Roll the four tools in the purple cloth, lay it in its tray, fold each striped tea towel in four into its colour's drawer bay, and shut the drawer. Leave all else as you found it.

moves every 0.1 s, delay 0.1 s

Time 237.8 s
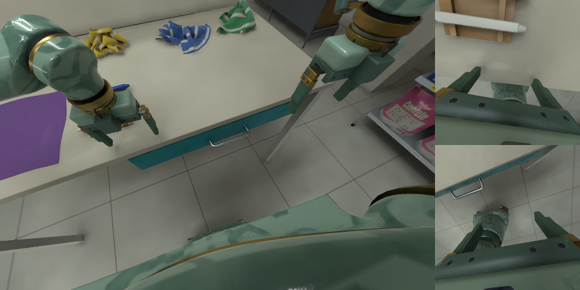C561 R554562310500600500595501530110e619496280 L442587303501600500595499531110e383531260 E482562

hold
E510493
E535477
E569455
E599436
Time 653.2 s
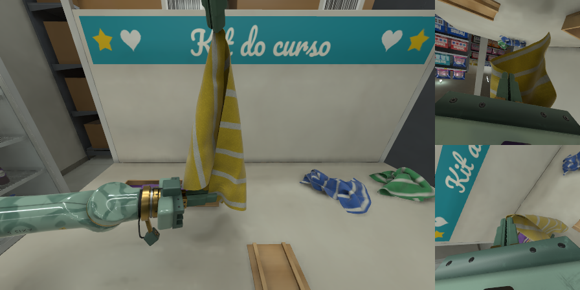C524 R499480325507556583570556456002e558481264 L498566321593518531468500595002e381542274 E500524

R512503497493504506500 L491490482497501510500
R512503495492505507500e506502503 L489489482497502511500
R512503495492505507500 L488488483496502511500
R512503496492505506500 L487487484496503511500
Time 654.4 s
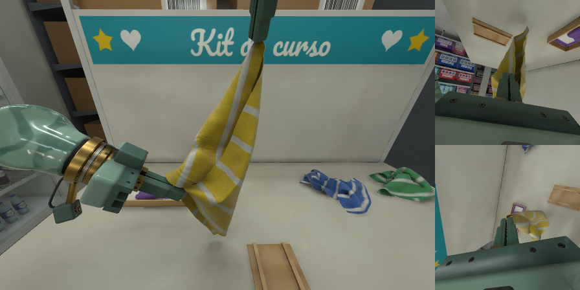C524 R516486319503582557541551424002e568483265 L481549305577560519477499597002e382502251 E500524

R519509492490509507500 L482475496496504515500e503496501
R518510492490509506500 L483474496497504515500e507493503
R517510492490508505500 L484474497498504515500e510490504
R515510492490508504500 L486474499498504515500e513488505
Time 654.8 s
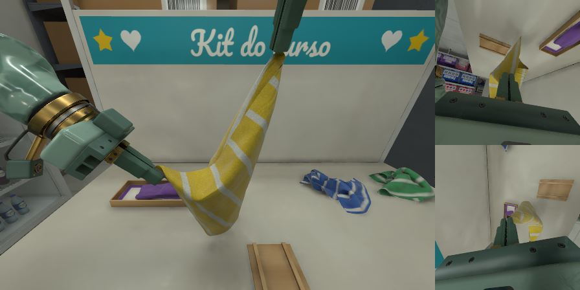C524 R523491316500590544526543413002e575484266 L473538303564576512481500598002e382501251 E500524

R514510492490509503500 L487475500498504515500e516487507
R514512492489509503500 L487475500498504515500e519485507
R514512492489510503500 L486473502499505517500e523483508
R514513491489510503500 L487471503499505519500e528482510
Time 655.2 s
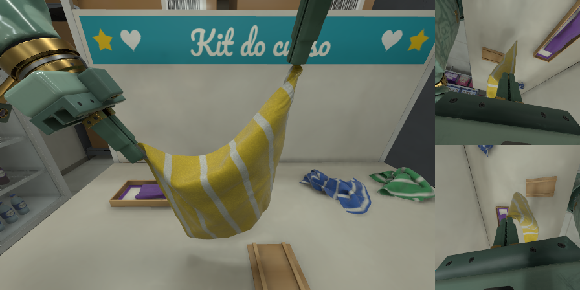C524 R530495313500595530513530405002e579485266 L467528303547588507486499599002e388496253 E500524

R513514490488510502500 L488471504499505519500e531481511
R513513491488510501500 L488471504499505519500e532482510
R511512492489509501500 L489472504498505518500e533484509
R510511492491508501500 L490476503498504516500e532487508
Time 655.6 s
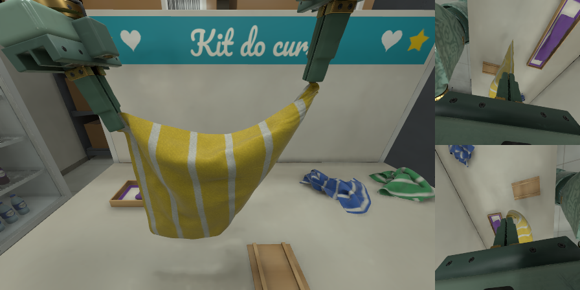C524 R536502309500599512496512401002e584488267 L460514305519598503495498600002e403487257 E500524

R509510494492507500500e506501497 L493480503498503514500e528490506
R506507495494505500500e504499497 L495486502499502510500e521493505
R503504496496503500500 L496491501499502507500e513496504
R501502497498502500500 L498495500
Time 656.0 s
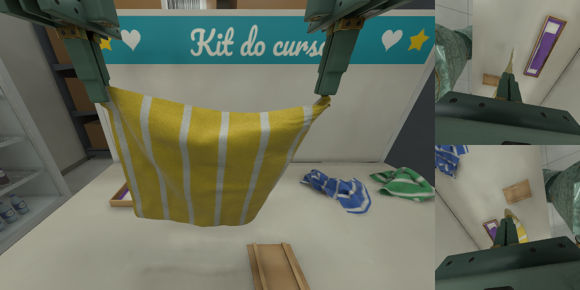C524 R539506307500600502487501401002e586488266 L457507306502600501499499600002e412483259 E500524

hold
L500500500
hold
hold
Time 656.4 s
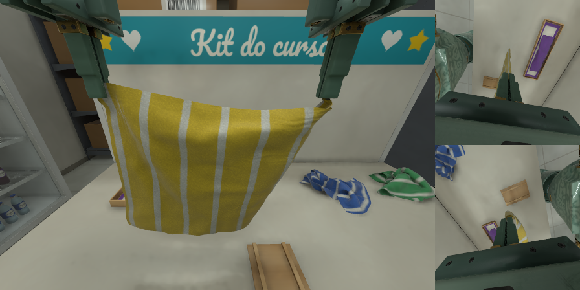C524 R539506307500600500486500401002e586488266 L457506306500600500499500600002e413483259 E500524

hold
L500499499
hold
hold
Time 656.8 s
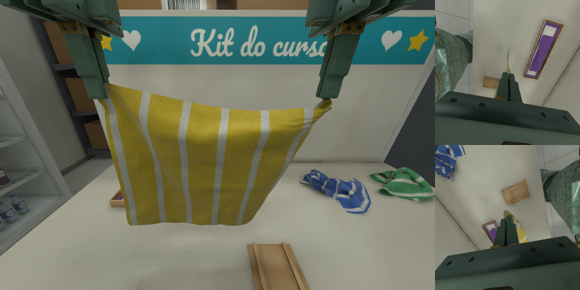C524 R539506307500600500486500401002e586488266 L457506306500600500499500600002e413483259 E500524

hold
hold
hold
hold
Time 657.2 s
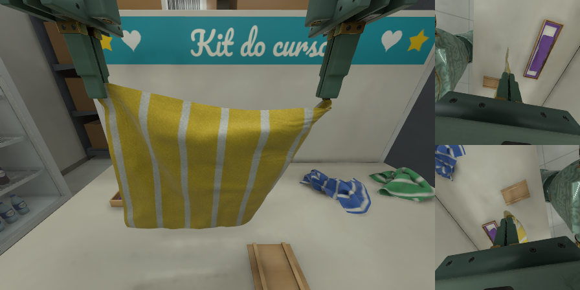C524 R539506307500600500486500401002e586488266 L457506306500600500499500600002e413483259 E500524

hold
hold
hold
hold
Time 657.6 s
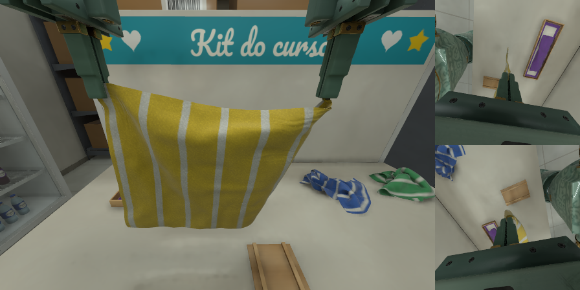C524 R539506307500600500486500401002e586488266 L457506306500600500499500600002e413483259 E500524

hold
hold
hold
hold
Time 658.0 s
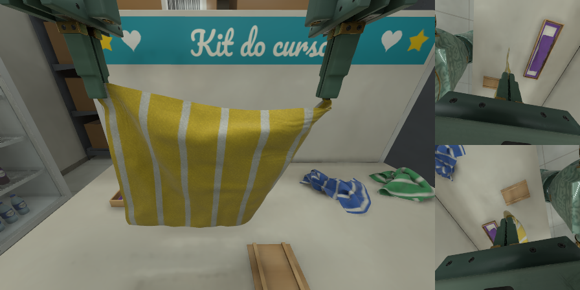C524 R539506307500600500486500401002e586488266 L457506306500600500499500600002e413483259 E500524

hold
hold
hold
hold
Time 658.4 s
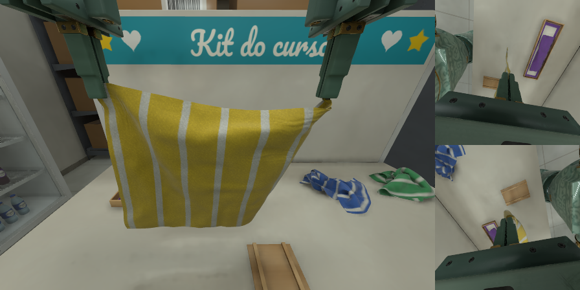C524 R539506307500600500486500401002e586488266 L457506306500600500499500600002e413483259 E500524

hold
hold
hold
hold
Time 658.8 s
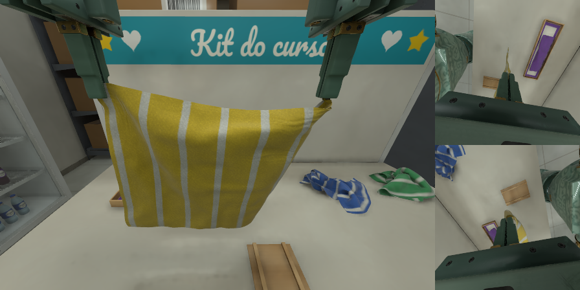C524 R539506307500600500486500401002e586488266 L457506306500600500499500600002e413483259 E500524

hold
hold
R500500499500502500500
R500500499500504500500 L500500499
R500500499500506500500
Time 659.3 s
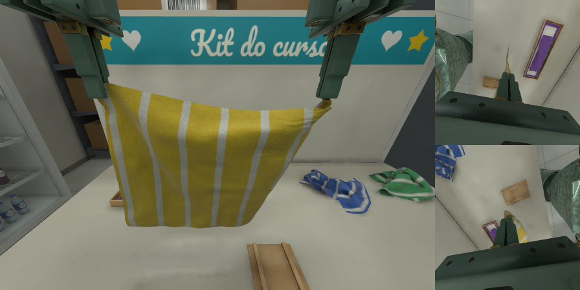C524 R539506307500600500484500401002e586488266 L457506306500600500499500600002e413483259 E500524

R500499499500507500500e499498497 L500500500
R500499499500508500500 L500500500
R500500499500509500500 L500500500
R500500500500510500500 L499500500
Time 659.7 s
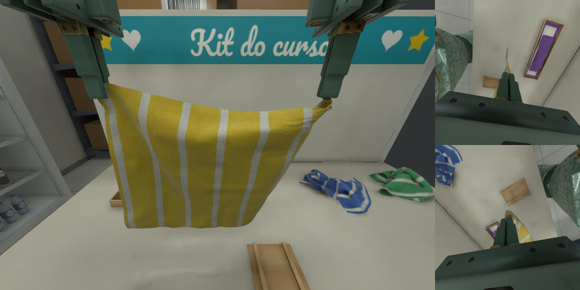C524 R539506306500600500472500404002e586488266 L457506307500600500499500600002e413483259 E500524

R500500500500510500500
R500500500500511500500 L499501499
R500501499500512500500 L500501499
R500501499500513500500
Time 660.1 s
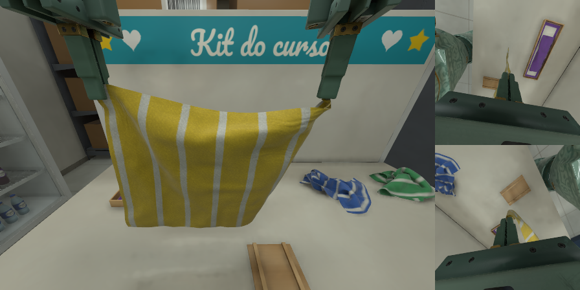C524 R539506307500600500458500409002e586488266 L457507307500600500499500600002e412484259 E500524

R500500500500513500500e500498498 L500500500
R500500500500514500500 L500501500
R500500499501515500500
R501500499501515500500 L500501500
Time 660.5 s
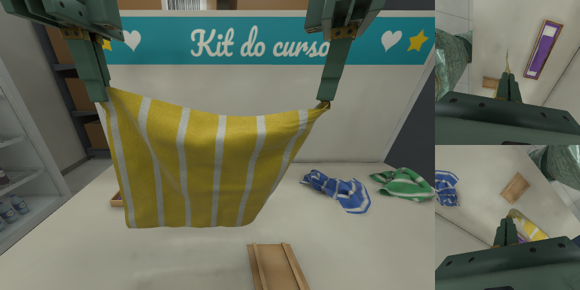C524 R539507307500600500441500419002e586488266 L457507307500600500499500600002e412484260 E500524

R501500500500515500500
R500500500500516500500 L500501500
R500500500500517500500
R500501500500517500500e500500499 L499501500
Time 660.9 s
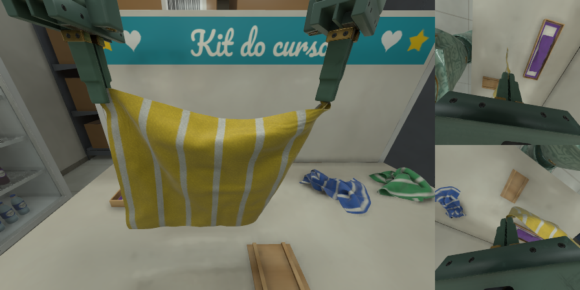C524 R539507307500600501422501438002e587489267 L457508307500600500499500600002e412484260 E500524

R501501500500518500500
R501500499500518500500 L500501499
R501500499500518500500 L500501499
R501500500500518500500 L500501500
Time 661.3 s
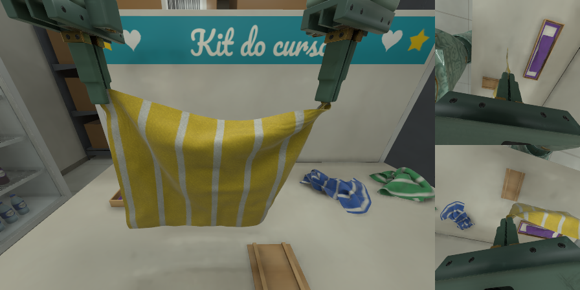C524 R539508307500600500410500457002e587489267 L456508307500600500499500600002e411485260 E500524

R500501500500518500500e501500499 L499501501
R500501499500519500500
R501501499500519500500 L500501500
R501501499500519500500
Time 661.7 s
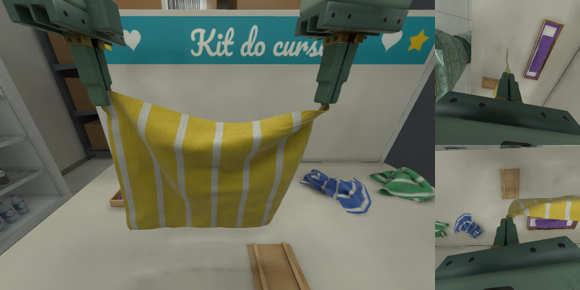C524 R539508308500600500401500484002e587489267 L456509308500600500499500600002e411485261 E500524

R500501500500518500500 L500501500
R500501500500518500500e500499499 L499501500
R500500500500519500500 L499502499
R501500499500519500500 L499501499
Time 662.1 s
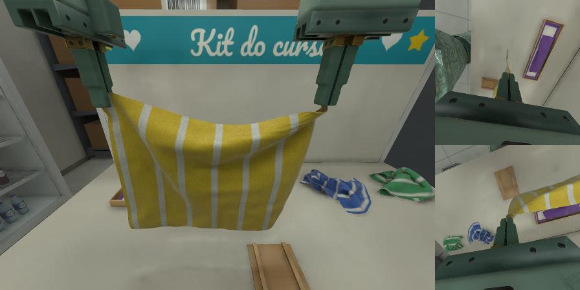C524 R540509308500600500401500511002e588490267 L456510308500600500499500600002e411485261 E500524

R501501500500519500500 L500501500
R501501500500518500500 L500501501
R500500500500518500500e500499499
R500500499500518500500 L499500500
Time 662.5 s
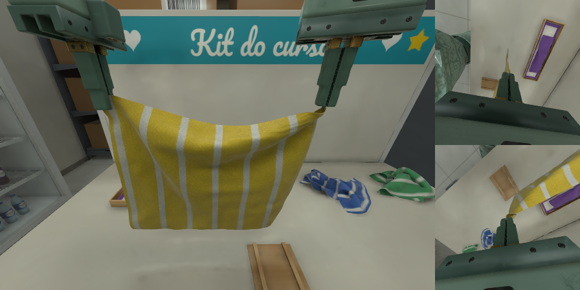C524 R540509308500600500407500538002e588491268 L456510308500600500499500600002e410486261 E500524

R500500499501518500500
R500501500501517500500 L500501500
R500501500500517500500 L500501500
R500501499499517500500 L500501500
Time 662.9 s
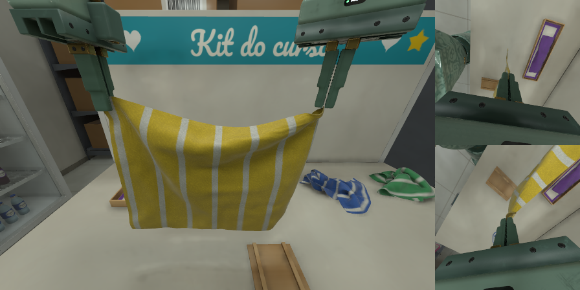C524 R540510309500600500422500563002e589491268 L456511309500600500499500600002e410486262 E500524

R501500499500516500500e500498498
R501500500500516500500 L500501499
R500500499500515500500
R500500500500515500500 L499501500
